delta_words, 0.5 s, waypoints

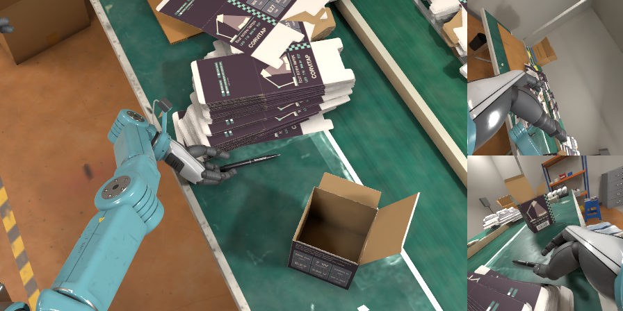R -15 1263 704, 83 47 30, 34 -1 -94, 15, tips 15 26 124, 15 68 125, 6 44 75. L -423 918 753, 98 -17 -12, -17 -27 -95, 96, tips 15 12 123, 21 -106 124, 4 -106 125. Camera 1289, 0 87 50, 100 0 0

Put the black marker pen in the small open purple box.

R down 20 tipaway 0 close 1t500500500i499500500m500500500 L right 0 tipaway 0
